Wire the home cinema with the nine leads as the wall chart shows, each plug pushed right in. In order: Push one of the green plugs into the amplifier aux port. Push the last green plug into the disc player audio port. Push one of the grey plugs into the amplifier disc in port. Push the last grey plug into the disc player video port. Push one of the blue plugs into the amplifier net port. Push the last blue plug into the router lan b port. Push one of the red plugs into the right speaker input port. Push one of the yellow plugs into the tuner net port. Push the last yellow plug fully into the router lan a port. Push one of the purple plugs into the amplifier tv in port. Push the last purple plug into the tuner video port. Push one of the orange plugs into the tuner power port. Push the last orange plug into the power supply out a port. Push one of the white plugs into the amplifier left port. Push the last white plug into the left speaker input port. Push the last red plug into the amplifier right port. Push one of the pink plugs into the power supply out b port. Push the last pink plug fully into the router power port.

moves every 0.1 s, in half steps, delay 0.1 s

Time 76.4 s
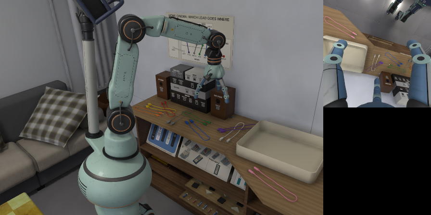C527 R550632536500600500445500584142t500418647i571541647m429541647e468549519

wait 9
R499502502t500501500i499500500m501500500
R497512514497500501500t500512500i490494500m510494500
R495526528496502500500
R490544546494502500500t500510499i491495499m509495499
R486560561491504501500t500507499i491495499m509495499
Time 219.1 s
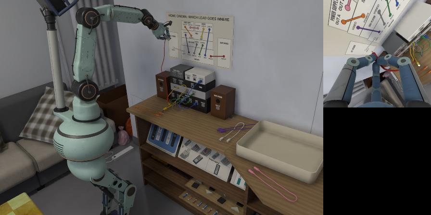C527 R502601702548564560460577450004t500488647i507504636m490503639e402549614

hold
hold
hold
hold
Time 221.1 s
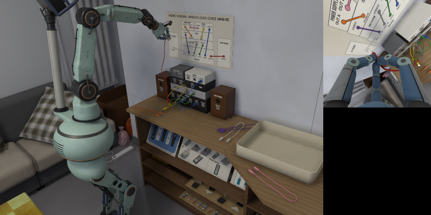C527 R502601702548564560460577450004t500488647i507504636m490503639e402549614

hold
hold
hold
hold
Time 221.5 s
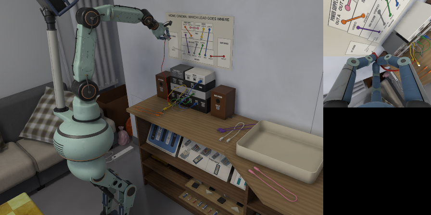C527 R502601702548564560460577450004t500488647i507504636m490503639e402549614

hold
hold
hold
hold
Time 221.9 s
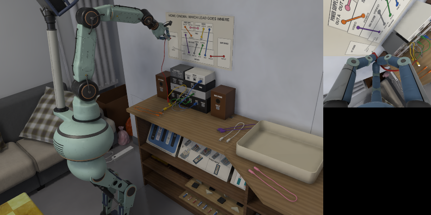C527 R502601702548564560460577450004t500488647i507504636m490503639e402549614

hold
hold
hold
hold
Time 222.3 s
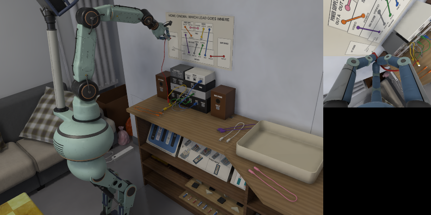C527 R502601702548564560460577450004t500488647i507504636m490503639e402549614

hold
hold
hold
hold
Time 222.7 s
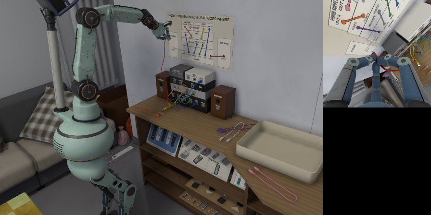C527 R502601702548564560460577450004t500488647i507504636m490503639e402549614

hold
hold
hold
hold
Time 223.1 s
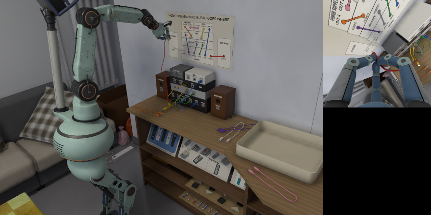C527 R502601702548564560460577450004t500488647i507504636m490503639e402549614

R493500486501502503500
R482498471
R469498453499504502500
R463498442498506504500
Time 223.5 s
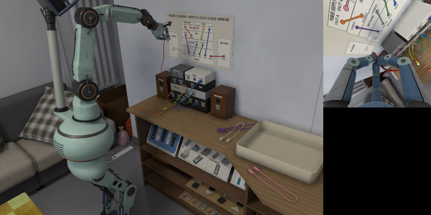C527 R500601698548564559459577451004t500488647i507504636m490503639e397547610

R458500427498506504500
R460504419498508504500
R472514411499512508500
R491526410500514511500
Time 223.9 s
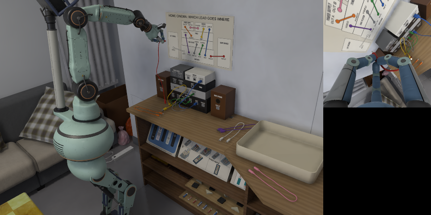C527 R491602681550566557454575453004t500488647i507504636m490503639e384546603

R520540420501516513500
R545552432500516515500
R557562439501514518500
R557566439503514519500
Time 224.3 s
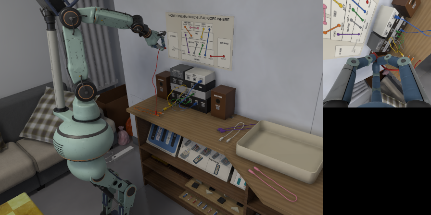C527 R495609666550569552444572459004t500488647i507504636m490503639e384546604

R554566442506512517500
R553566444508512516500
R554568446511512515500
R553568448512512513500
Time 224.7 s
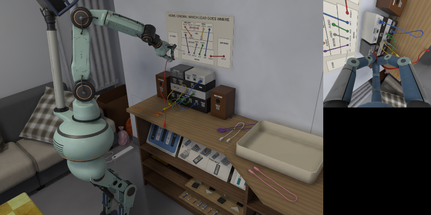C527 R508626652544573552430564469004t500488647i507504636m490503639e402548609

R554570446513514512500
R552568448513512510500
R552570446514512508500
R552570446514512508500
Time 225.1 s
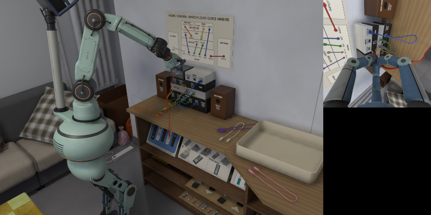C527 R518639642542572555423560481004t500488647i507504636m490503639e415552608

R551570449515512506500
R549572453518512503500
R547578454519512501500
R545582458517512500500
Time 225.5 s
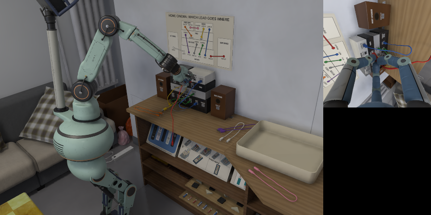C527 R529654631544567560419558495004t500488647i507504636m490503639e433560603

R544584462518512499500
R543586463519514497500
R542584465516514493500
R541586467514514493500
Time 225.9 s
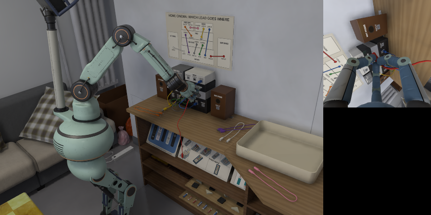C527 R540675622550557565419558512003t500488647i507504636m490503639e453577595

R540588477513512490500
R539592488512512487500
R539590510510508487500
R536582534508504486500
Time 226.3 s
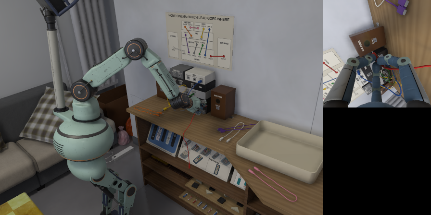C527 R548691617559548565424561523003t500488647i507504636m490503639e463590592

R534568555505500487500
R532554565505496487500
R532540565503492486500
R532528559501492487500
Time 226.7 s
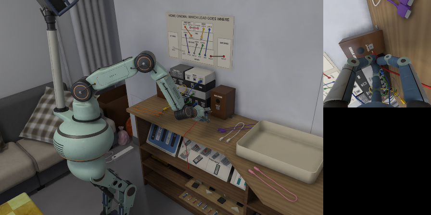C527 R557707629562538568431568525003t500489647i507504636m490503639e473611597

R532518550501494487500
R528510542502494490500
R523506533501494492500
R517504522500496494500
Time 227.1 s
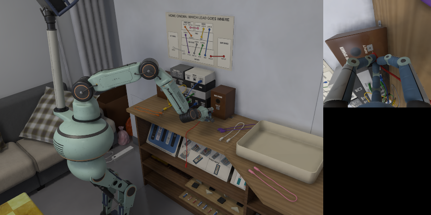C527 R563711638562533571435573522003t500489647i507504636m490503639e475619600

R511502511
hold
hold
hold
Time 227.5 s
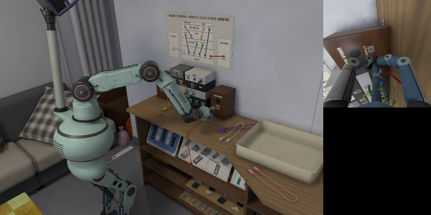C527 R566711641561531573437574521003t500489647i507504636m490503639e476622601

hold
hold
hold
hold
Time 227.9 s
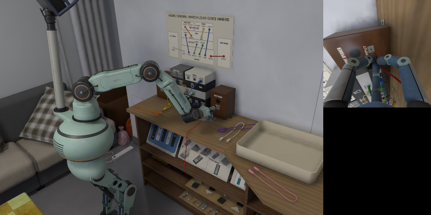C527 R566711641561531573437574521003t500489647i507504636m490503639e476622601

hold
hold
hold
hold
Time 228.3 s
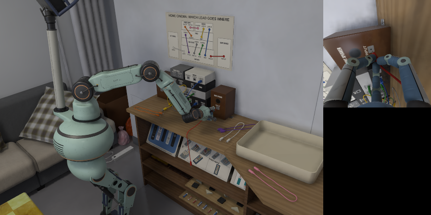C527 R566711641561531573437574521003t500489647i507504636m490503639e476622601

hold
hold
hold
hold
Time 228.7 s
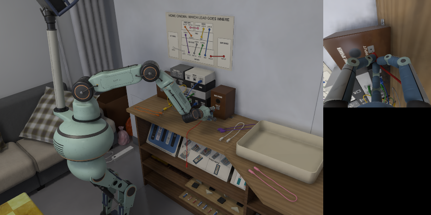C527 R566711641561531573437574521003t500489647i507504636m490503639e476622601

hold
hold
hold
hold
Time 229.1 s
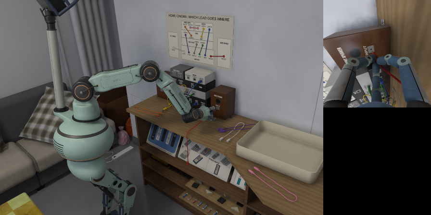C527 R566711641561531573437574521003t500489647i507504636m490503639e476622601

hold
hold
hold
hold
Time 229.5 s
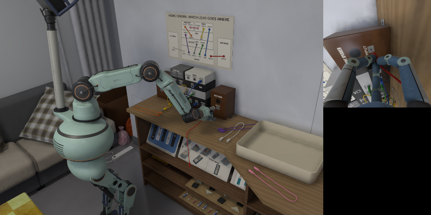C527 R566711641561531573437574521003t500489647i507504636m490503639e476622601

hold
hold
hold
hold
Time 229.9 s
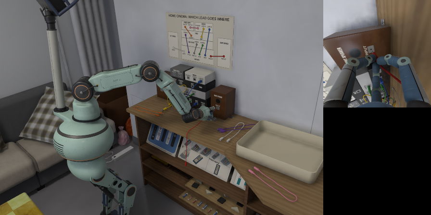C527 R566711641561531573437574521003t500489647i507504636m490503639e476622601

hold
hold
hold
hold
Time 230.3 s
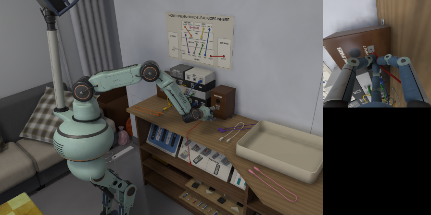C527 R566711641561531573437574521003t500489647i507504636m490503639e476622601

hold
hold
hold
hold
